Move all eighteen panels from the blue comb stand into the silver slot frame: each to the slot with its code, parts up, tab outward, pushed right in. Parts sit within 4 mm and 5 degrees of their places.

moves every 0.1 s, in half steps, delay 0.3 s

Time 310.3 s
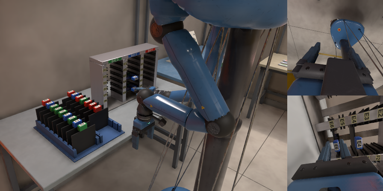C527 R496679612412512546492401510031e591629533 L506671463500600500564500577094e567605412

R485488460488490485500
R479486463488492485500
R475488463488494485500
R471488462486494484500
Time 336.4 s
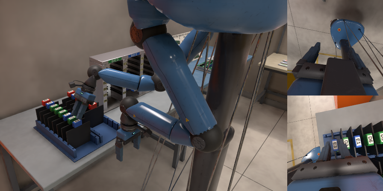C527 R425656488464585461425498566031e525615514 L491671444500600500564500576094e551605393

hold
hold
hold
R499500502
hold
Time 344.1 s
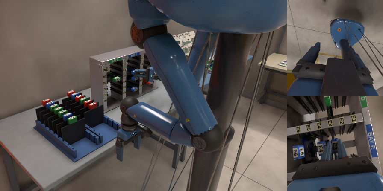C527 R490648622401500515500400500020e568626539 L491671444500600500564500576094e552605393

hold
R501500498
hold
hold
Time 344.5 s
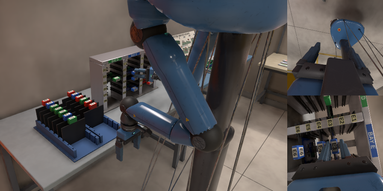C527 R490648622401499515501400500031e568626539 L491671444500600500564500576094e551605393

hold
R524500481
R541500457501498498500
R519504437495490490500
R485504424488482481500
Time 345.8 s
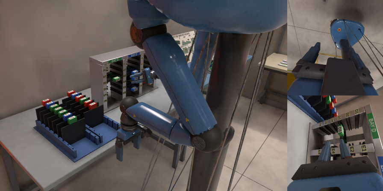C527 R485650596404526493473404512031e570629525 L491671444500600500564500576094e551605393

R427506425486494469500
R427506425487498470500
R433510421487504472500
R439510416486510474500
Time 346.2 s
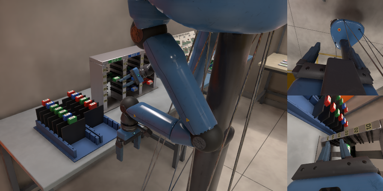C527 R469652578416549477447417519031e566628527 L491671444500600500564500576094e551605393

R452508408486514474500
R466502400488516474500
R480494397487516476500
R489488396485516476500
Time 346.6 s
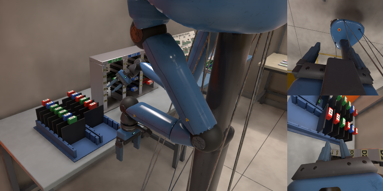C527 R454654560428564474431433528031e559628527 L491671444500600500564500576094e551605393

R488484398485516476500
R477484398486514474500
R460494405487514472500
R444506414489514471500
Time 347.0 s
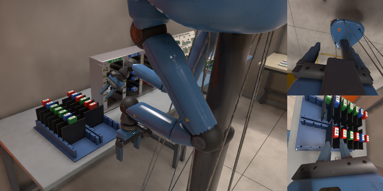C527 R449653537438575475424451543031e557628522 L491671444500600500564500576094e551605393

R432514424491512471500
R424518432492512474500
R422520438492510474500
R424520441495510473500
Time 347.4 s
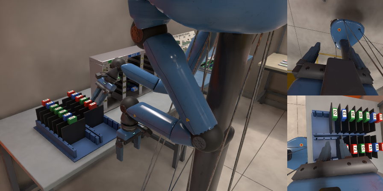C527 R441652516452584475421472555031e545625520 L491671444500600500564500576094e551605393

R437514450497508478500
R455508460498506482500
R475504476498504489500
R489500490499502496500
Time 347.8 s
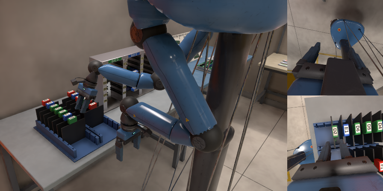C527 R424657501469592474423492563031e521613516 L491671444500600500564500576094e551605392

R497500497
hold
hold
hold
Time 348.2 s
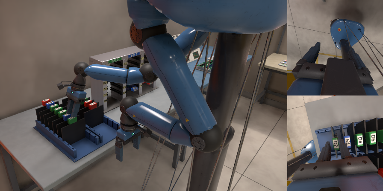C527 R417658495478594475424500565031e511604513 L491671444500600500564500576094e551605393

R498524499498500499500
R500546500
R502538501
R499522502500502500469
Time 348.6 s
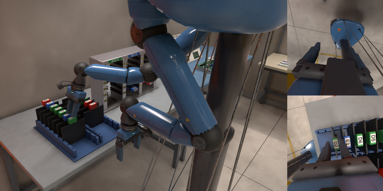C527 R417658495477594475424499565031e510604513 L491671444500600500564500576094e552605393

R500510500
R500504500
hold
hold
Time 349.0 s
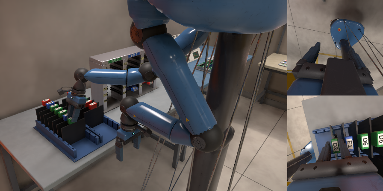C527 R417665495478594474424500566031e510603513 L491671444500600500564500576094e552605393

hold
hold
hold
R500472500
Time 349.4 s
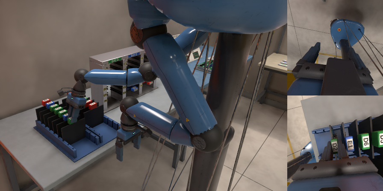C527 R417666495478594474425500566020e510603513 L491671444500600500564500576094e552605393

R500442500
R500416500
R504410501501500503500
R523438506509498510500
R547476513515498518500
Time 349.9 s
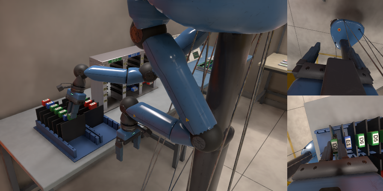C527 R417660495478594474425500566020e510603513 L491671444500600500564500576094e552605393

R570494517518498526500
R585494522519498530500
R592496527518496532500
R595498532520494533500
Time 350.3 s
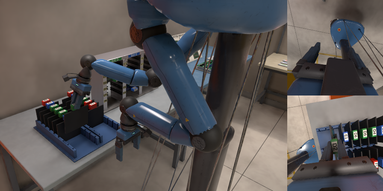C527 R424647497468593481425487565020e517610512 L491671444500600500564500576094e552605393

R591500537521496531500
R587500542518498532500
R585498548518498532500
R583496553520498533500
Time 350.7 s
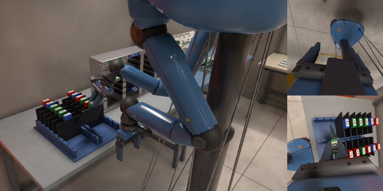C527 R444647504446584493430460559020e546625513 L491671444500600500564500576094e552605393

R580492556520498533500
R580490556518498532500
R579486558518498532500
R576482561521498531500
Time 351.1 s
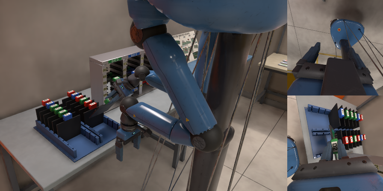C527 R462646515427568503442436550020e578629515 L491671444500600500564500576094e552605393

R569478563523500530500
R560476564522504527500
R547474564522506523500
R535476562523508519500
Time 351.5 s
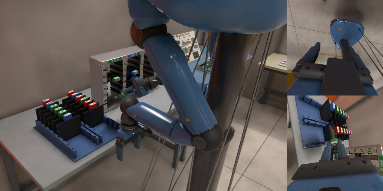C527 R480643528413548509459417538020e607623511 L491671444500600500564500576094e552605393

R523480561524508517500
R514486560522508516500
R506492560520508516500
R498496559520508516500
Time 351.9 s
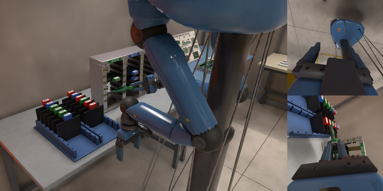C527 R489637542407530520475406525020e616617496 L491671444500600500564500576094e552605393

R491502561520506516500
R487506565519506518500
R487504559515508516500
R489504549513508511500
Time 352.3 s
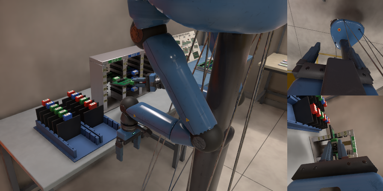C527 R490636556405514529488401511020e608618488 L491671444500600500564500576094e551605393

R493502531508506507500
R498500518504504506500
hold
hold
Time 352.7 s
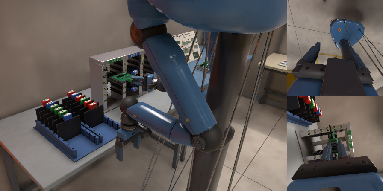C527 R487638568406501534499400501020e598623491 L491671444500600500564500576094e552605393

hold
hold
R485496512
R469496527502498501500
R450498544
